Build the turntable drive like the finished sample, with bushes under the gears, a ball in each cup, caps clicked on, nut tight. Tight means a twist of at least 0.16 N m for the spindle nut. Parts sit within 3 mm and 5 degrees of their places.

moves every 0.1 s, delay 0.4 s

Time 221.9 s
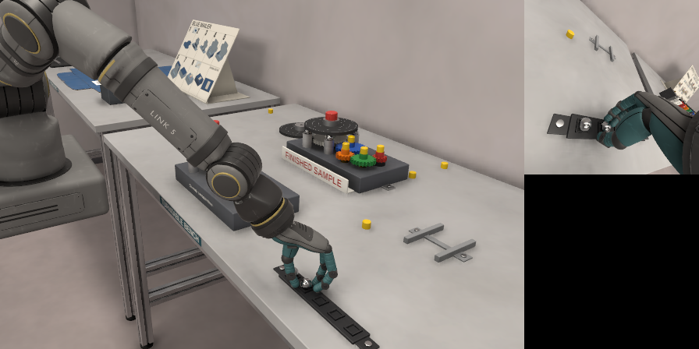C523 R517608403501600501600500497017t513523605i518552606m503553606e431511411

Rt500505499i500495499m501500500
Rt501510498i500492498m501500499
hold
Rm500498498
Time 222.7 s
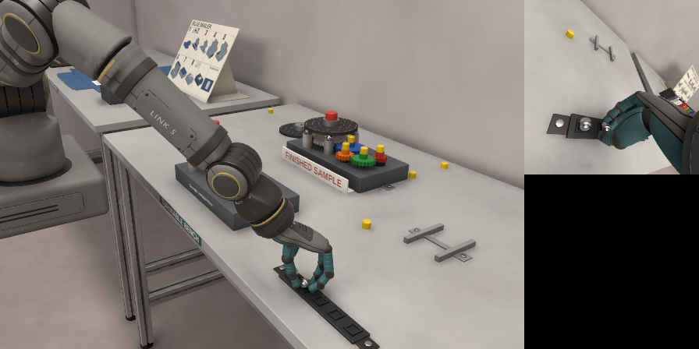C523 R517608403501600501600500497012t513525604i518550606m504548605e431511411

R499471502t501509498
R499464505
R497459512
R495456524t501510498i499492497
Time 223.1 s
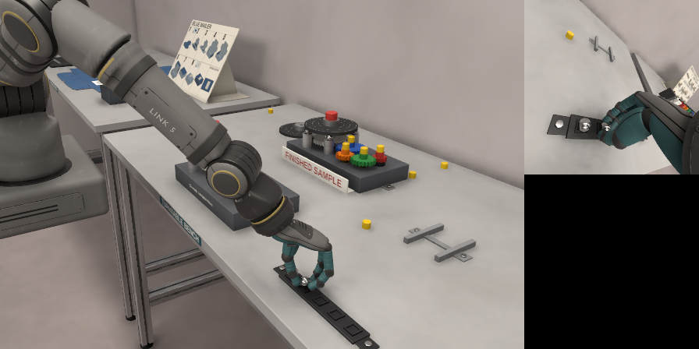C523 R517606403500600501600500497011t513524604i518550606m503547605e430509412

R491460538500499500500
R488469551t502510497
R485478559500498501500t502511497
R483485564500498501500
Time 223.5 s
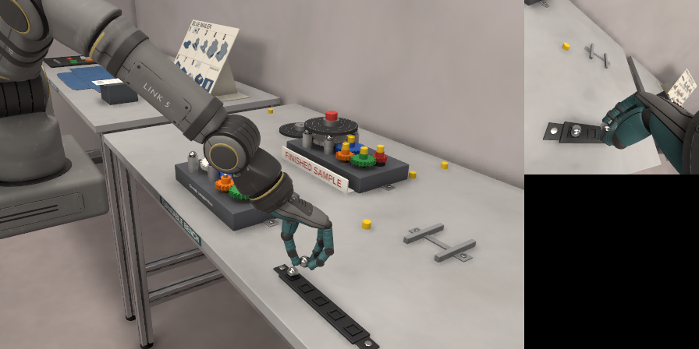C523 R516595405501600501600499496011t512524605i518549606m503547605e426501415

R483488564500498501500i499491497
R484490563500498500500
R485491562500498500500
R486492562500498500500
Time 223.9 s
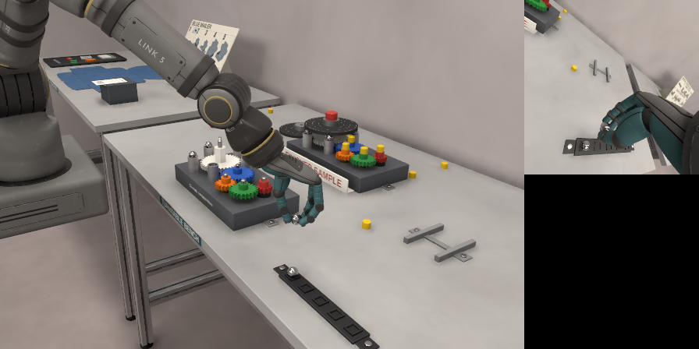C523 R512585420501600501600499498011t513525605i518549606m503547605e422491427

R486492562500498500500
R485491562500498500500
R484491562500498501500
R483494563500498501500
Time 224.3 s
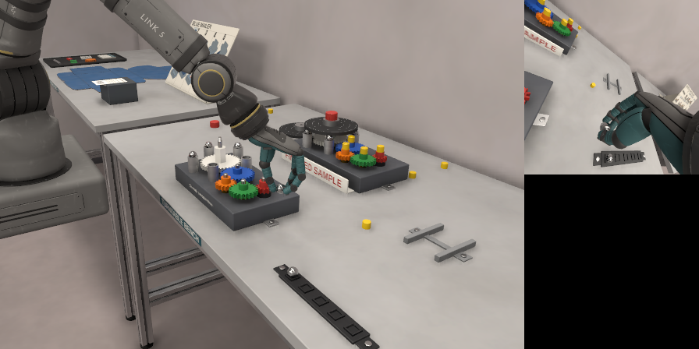C523 R507582440501600501600499500011t513525605i518549606m503547605e419485440

R483497564500498501500
R483499565500498500500e488498530
R483500565500498500500
R483503563
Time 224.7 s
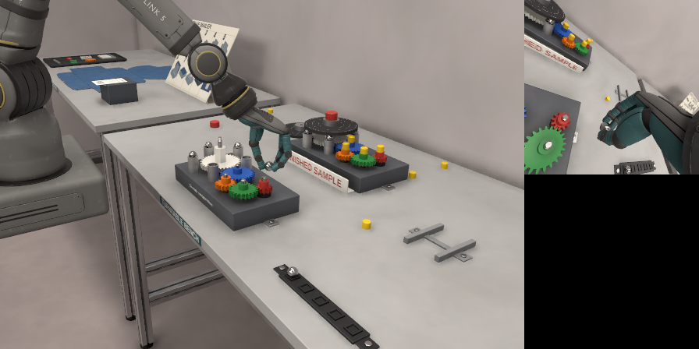C523 R501579460501600501600499502011t513525605i518549606m503547605e415481453

R484508557501499500500
R486513548501499500500
R489518537
R493521526
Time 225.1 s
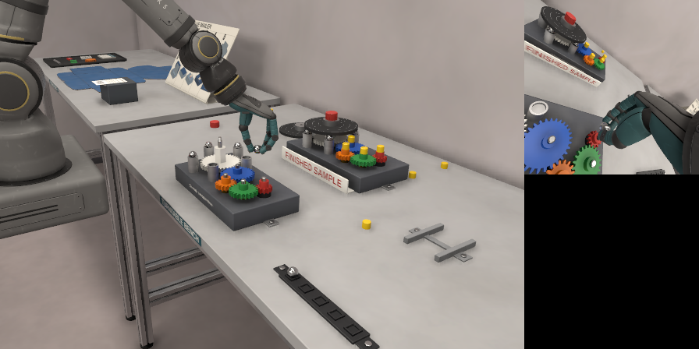C523 R496579480500600500600500504011t513525605i518549606m503547605e411481463

R496520518
R498516511
R499511506
hold
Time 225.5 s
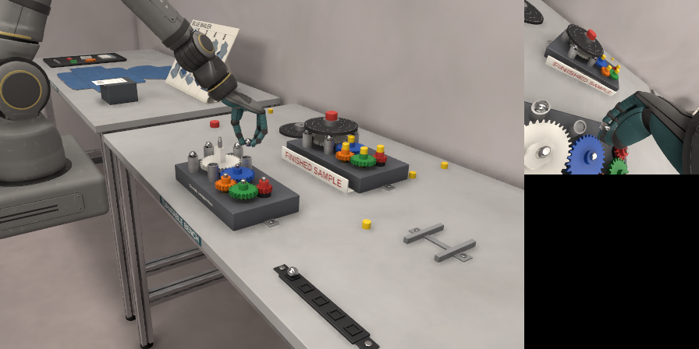C523 R491583495500600501600500505011t513525605i518549606m503547605e411483471

hold
hold
hold
hold
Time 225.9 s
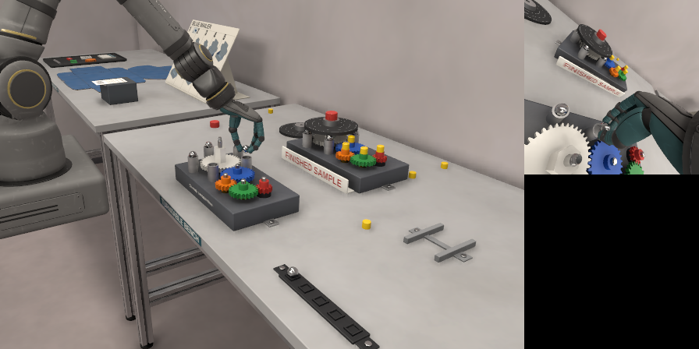C523 R490588498500600501600500505011t513525605i518549606m503547605e412485477

hold
R501500499
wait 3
R501501499t503511497
R501502499
R501503499
R500503500
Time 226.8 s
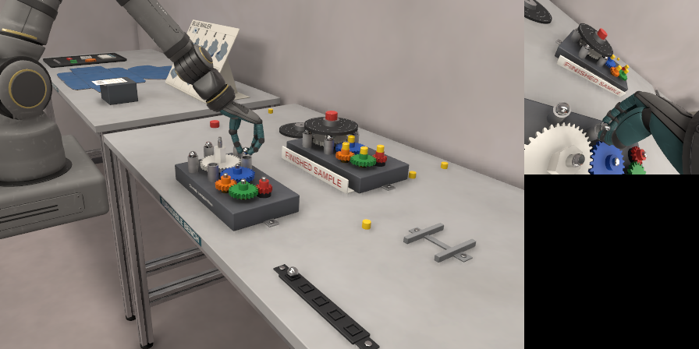C523 R490589498500600501600500505011t513525605i518549606m503547605e412485477

R499503500
R499503500
R500503500
hold
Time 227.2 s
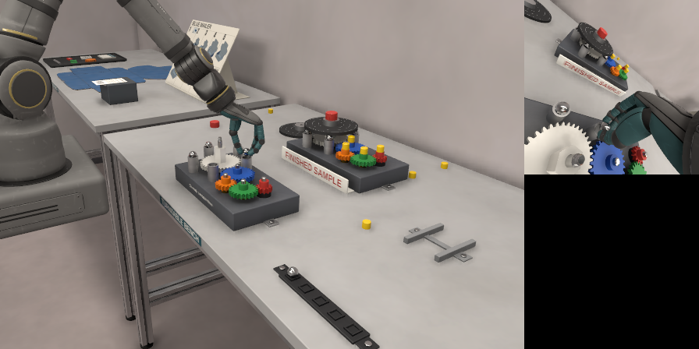C523 R491590498500600501600500505011t514525605i518549606m503547605e412486478

hold
hold
hold
Rt500506499i500495499m500499500
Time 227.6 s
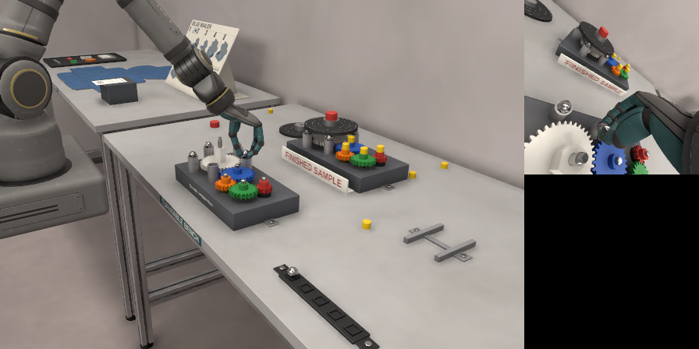C523 R490591498500600501600500505011t514525605i518549606m503547605e412486479

Rt501500500i500499500m500499500
Rt500499500i500501500m500501500
Rt500498500i500502500m500502500
Rt500498500m500503500
Rt500497500i500503500m500504500
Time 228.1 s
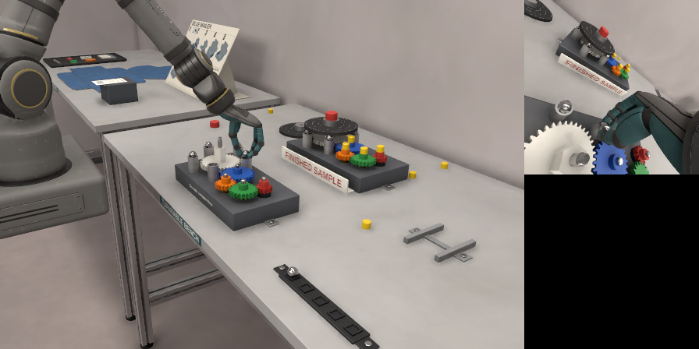C523 R490591498500600501600500505012t514524605i518550607m503547605e412486479

Rt500493500i499510499m500511500
Rt499490500i499513499m500514500
Rt499493500i500510499
Rt499498500
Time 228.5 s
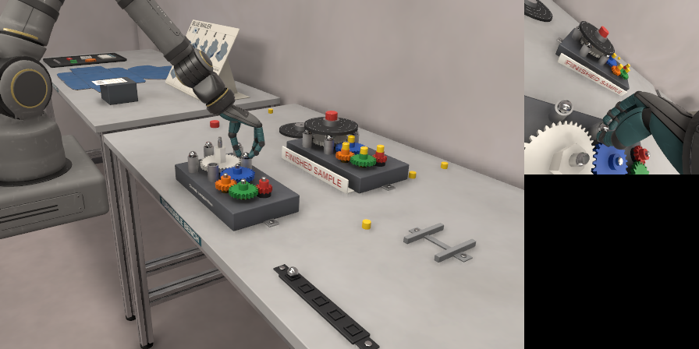C523 R490591498500600501600500505017t514521605i518552607m503550605e412486479

hold
hold
hold
hold
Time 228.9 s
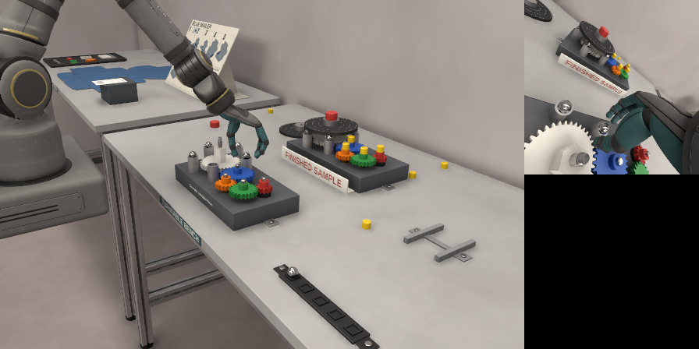C523 R490591498500600501600500505037t513514605i518564605m503563605e412486479

R500498499
R500494499
R500488497
R501480495
R503475488
R506473480
R509477468
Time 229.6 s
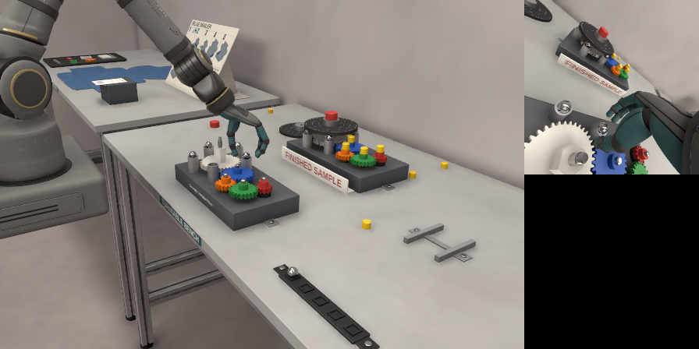C523 R490589498500600501600500505037t513515605i518564605m503564605e412485477

R512484455
R514492445500501500500
R516498439
R516501437500502500500
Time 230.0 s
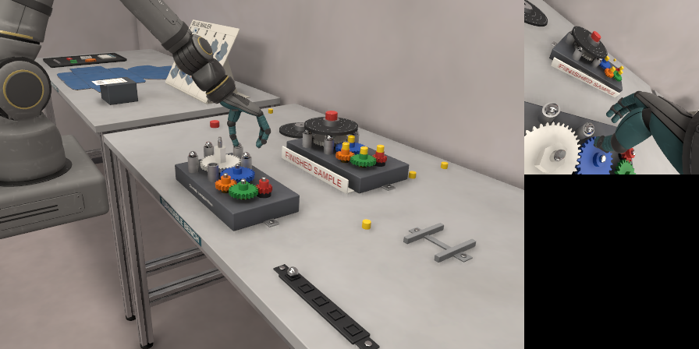C523 R492582493500600501600500505037t513515605i518564605m503564605e411482468

R516504436500502500500
R515506436500502500500
R515509435500503500500
R515511435
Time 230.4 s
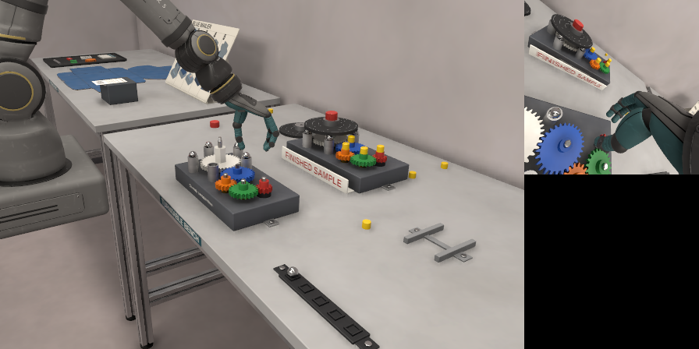C523 R496580475500600501600500504037t513515605i518564605m503564605e412481459

R515511435500503500500
R514511437
R514513438500503499500
R513514438
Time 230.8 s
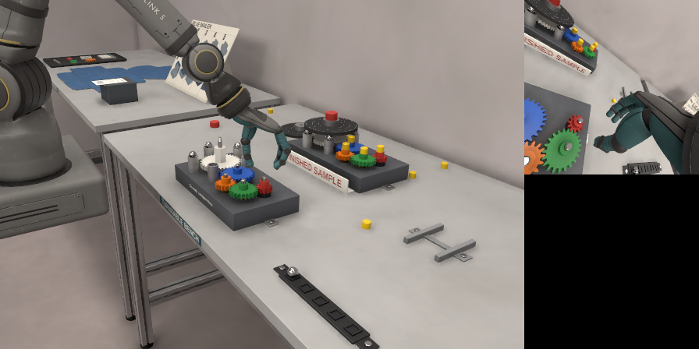C523 R501582456500600501600500502037t513515605i518564605m503564605e417483448

R513514438499503499500
R513517439
R512524444499502500500
R510531453
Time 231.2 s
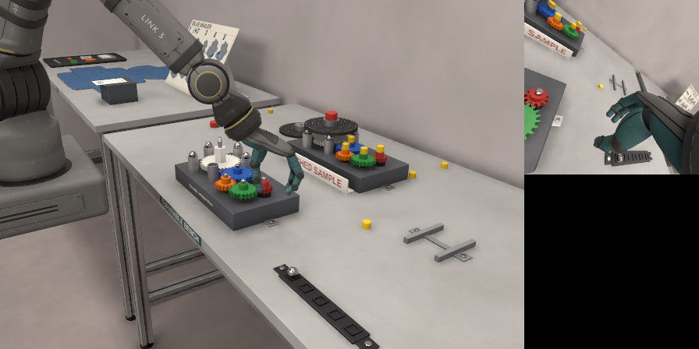C523 R506586436500600501600500499037t513515605i518564605m503564605e421487434

R508535464500501500500
R506534476
R504531485
R503524491
